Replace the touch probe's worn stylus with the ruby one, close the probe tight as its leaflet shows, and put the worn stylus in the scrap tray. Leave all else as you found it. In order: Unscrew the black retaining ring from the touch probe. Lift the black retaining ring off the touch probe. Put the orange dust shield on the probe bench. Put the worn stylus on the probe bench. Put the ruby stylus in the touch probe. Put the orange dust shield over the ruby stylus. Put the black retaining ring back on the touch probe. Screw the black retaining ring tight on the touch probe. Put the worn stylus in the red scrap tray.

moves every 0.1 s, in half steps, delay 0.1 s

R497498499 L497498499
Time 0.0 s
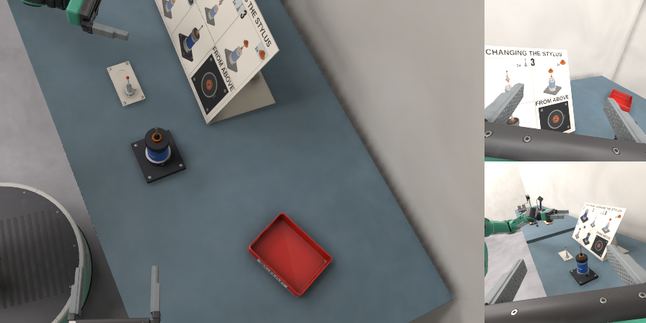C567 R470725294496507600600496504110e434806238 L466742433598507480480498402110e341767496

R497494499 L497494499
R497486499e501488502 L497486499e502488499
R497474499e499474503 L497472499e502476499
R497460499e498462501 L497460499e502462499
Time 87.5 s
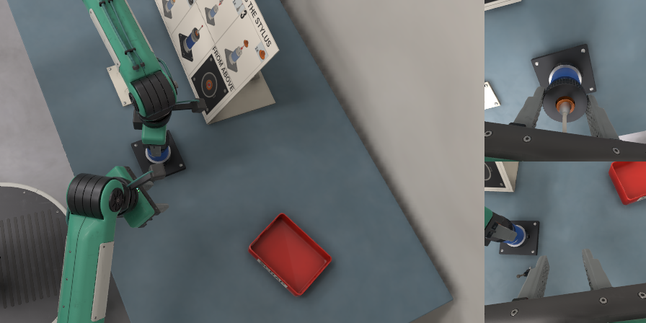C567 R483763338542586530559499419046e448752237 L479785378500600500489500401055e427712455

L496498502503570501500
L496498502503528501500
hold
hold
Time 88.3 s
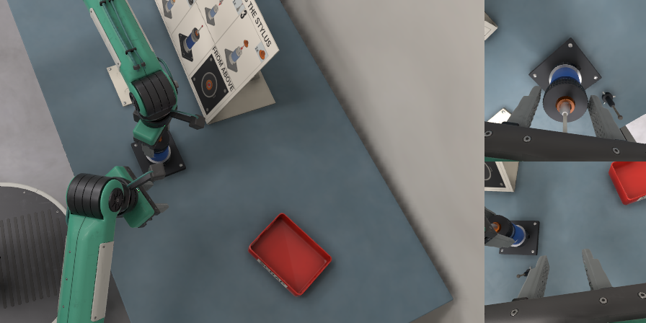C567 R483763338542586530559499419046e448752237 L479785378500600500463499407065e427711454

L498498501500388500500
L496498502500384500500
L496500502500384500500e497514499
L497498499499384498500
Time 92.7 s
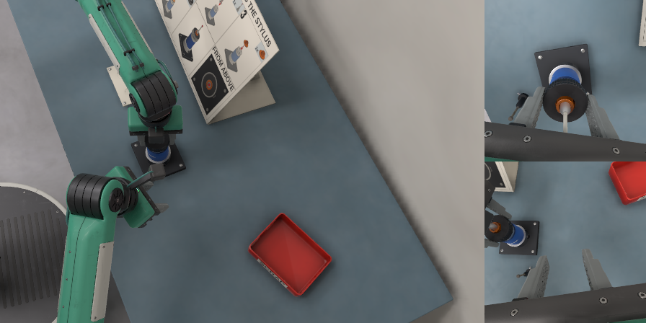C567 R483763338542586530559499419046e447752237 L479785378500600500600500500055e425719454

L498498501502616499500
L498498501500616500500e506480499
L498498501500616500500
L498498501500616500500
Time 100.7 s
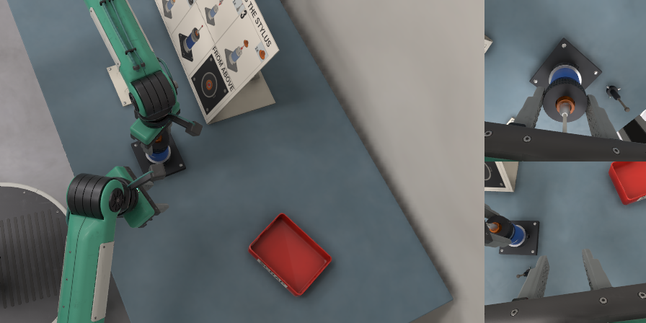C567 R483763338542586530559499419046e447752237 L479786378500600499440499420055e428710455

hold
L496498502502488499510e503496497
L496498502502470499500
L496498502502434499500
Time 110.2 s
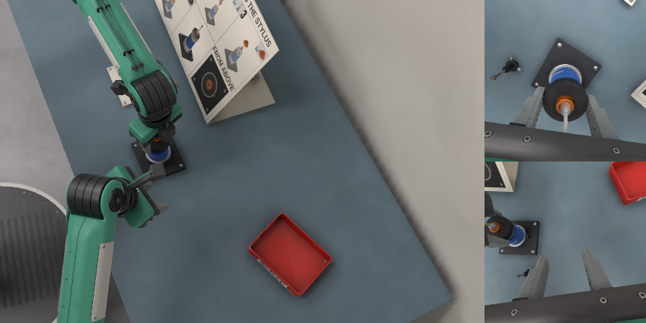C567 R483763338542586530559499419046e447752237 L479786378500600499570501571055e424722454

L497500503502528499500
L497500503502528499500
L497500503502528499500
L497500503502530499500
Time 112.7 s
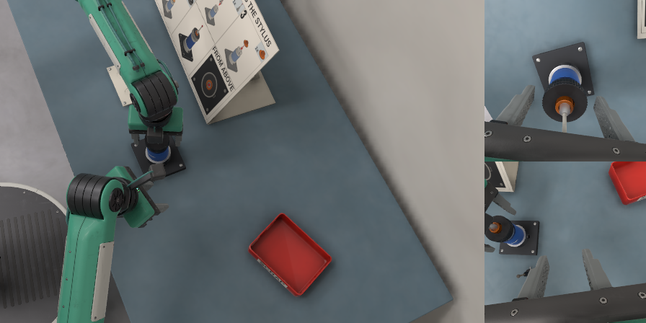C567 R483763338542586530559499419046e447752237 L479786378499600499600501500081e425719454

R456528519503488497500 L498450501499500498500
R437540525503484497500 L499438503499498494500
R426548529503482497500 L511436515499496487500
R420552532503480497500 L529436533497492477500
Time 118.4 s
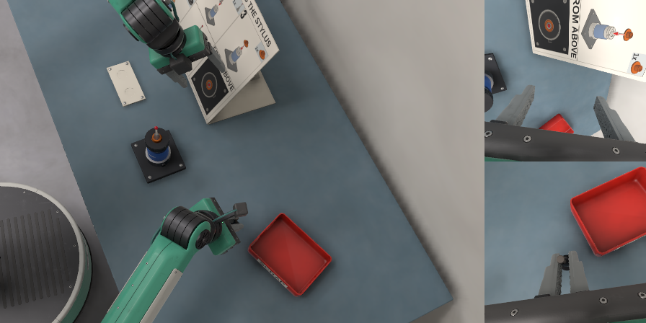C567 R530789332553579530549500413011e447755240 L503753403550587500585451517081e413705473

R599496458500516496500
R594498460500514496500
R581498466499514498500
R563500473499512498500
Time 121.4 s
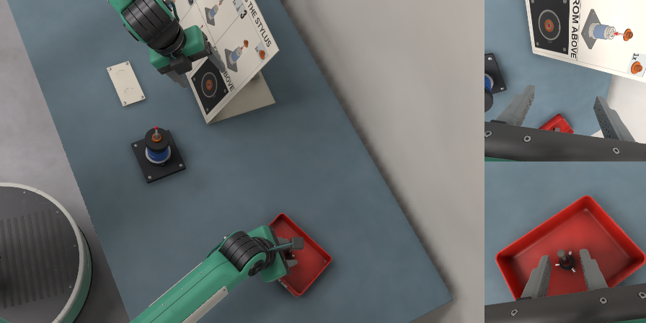C567 R558800320559578521535499406040e453754250 L503753403550587500585451517081e413705473

R466454486
R460448487e493484464
R454440485501502502500
R449432483500502504526
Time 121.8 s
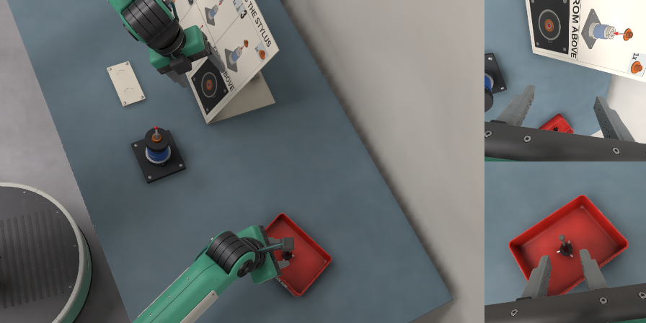C567 R551791317559578521534499406040e451752243 L503752403550587500585451517081e413705473

R444426480498502505500
R442422481498504505500
R445426482501504506500
R452434484501502506500
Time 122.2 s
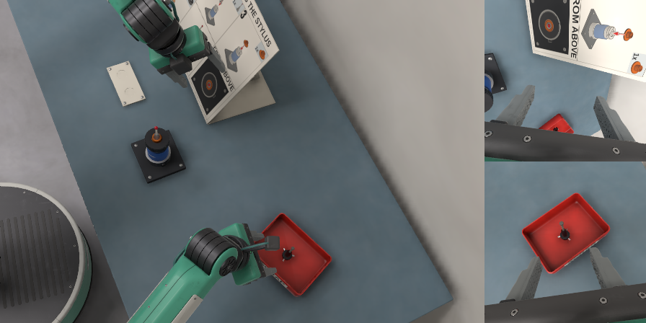C567 R540776314557580519532499405066e449747234 L503753403550587500585451517081e413705473

R467452488
R478470494499500503500
R488484498
hold
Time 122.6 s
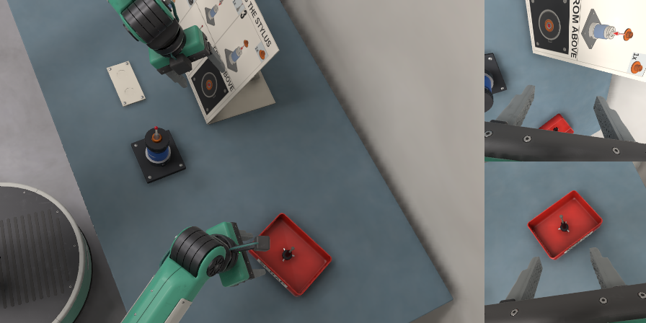C567 R534767311555581519532500405066e448743229 L503753403550587500585451517081e413705473

hold
hold
hold
hold
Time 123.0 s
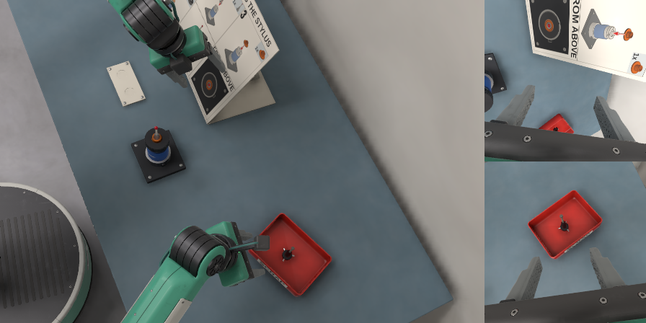C567 R534767311555581518532500405066e448743229 L503753403550587500585451517081e413705473

hold
hold
hold
hold
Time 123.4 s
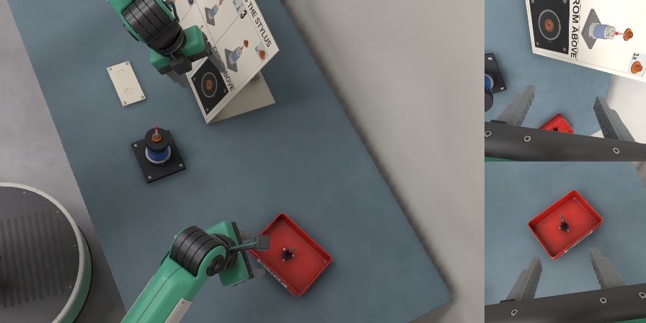C567 R534767311555581518532500405066e448743229 L503753403550587500585451517081e413705473

done
